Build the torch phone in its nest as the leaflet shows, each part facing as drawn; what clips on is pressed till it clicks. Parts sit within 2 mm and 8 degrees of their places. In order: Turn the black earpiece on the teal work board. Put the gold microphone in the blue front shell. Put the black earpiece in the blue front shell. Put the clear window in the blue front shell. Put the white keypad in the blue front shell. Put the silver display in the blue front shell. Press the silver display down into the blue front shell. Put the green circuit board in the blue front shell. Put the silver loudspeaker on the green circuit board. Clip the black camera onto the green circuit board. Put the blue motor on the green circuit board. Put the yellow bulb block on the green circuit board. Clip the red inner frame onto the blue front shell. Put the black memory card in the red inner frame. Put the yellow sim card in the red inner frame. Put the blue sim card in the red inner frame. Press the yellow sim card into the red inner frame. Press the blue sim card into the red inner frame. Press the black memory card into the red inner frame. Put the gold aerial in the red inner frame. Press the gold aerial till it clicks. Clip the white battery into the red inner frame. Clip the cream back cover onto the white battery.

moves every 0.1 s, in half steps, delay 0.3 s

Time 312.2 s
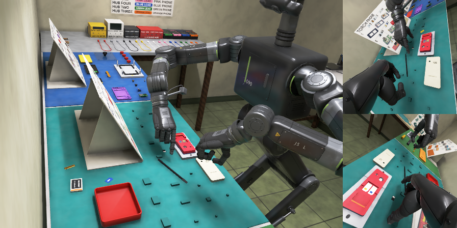C528 R511653470499600500539500408072t515487623i515605624m506543574r490540566l479539559e504596571 L547630425498600501588502453004t517467607i518439608m506457574r490460566l479461559e634590379

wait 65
R499502502500502500500t500503501i500491502
R499504502t500508502i500485502
R500508500498502499500t500511501i500483496
R498508499498502499500t500511501i500487492
R497508501500504500500t500510499i501489485
R499508502t500509494i501490487
R499508502500502500500t500511487i501490491
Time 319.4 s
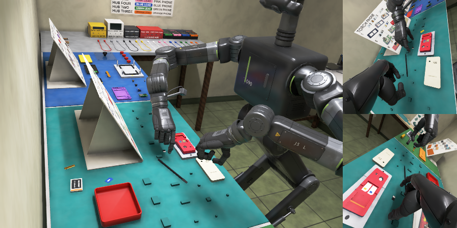C528 R511654470499600499538500407054t515497625i515588623m506543574r490540566l479539559e505597571 L547630425498600501588502453004t517467607i518439608m506457574r490460566l479461559e634590379

R499508502498502499500t500511483i501490496
R499512502t501510487i501494499
R499516502t501511493i501495500
R501516503t501511498i501495500
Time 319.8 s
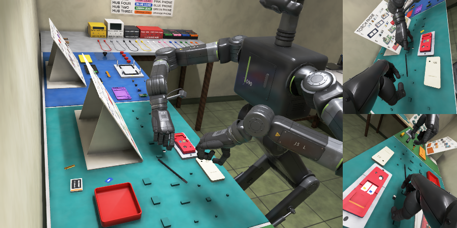C528 R510656470499600500536500407034t516510617i516575608m506543574r490540566l479539559e505598571 L547630425498600501588502453004t517467607i518439608m506457574r490460566l479461559e634590379

R501516503i500499500e500500500
R501514503t500500499i500497499m500500499r500500499l500500499
R499510502t500496500i500498500m500501500r500500501l500500501
R501506503t500501500i500498500m500501500l500500501
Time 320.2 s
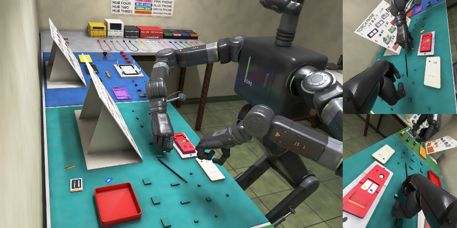C528 R510659470500600499535499406019t517522607i517568608m506543574r490540566l479539559e506599571 L547630425498600501588502453004t517467607i518439608m506457574r490460566l479461559e634590379

Rm500500501r500500501
Rt500504500
Rt500500499i500499500l500500499
Rt500502499i500497499m500500498r500500498l500500498
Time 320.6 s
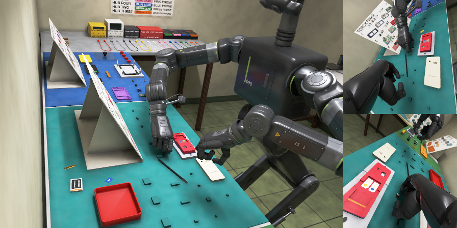C528 R510662470500600499535499406016t517524607i517566608m506544574r490540566l479539560e506600571 L547630425498600501588502453004t517467607i518439608m506457574r490460566l479461559e634590379

R501500503t501500500i500499500m500500499r500500499l500500499
R501506503t500503500i500498499m500500499r500500499l500500499
R502510501i500501500m500500501r500500501l500500501
R500508500t500502500
hold
R501500503
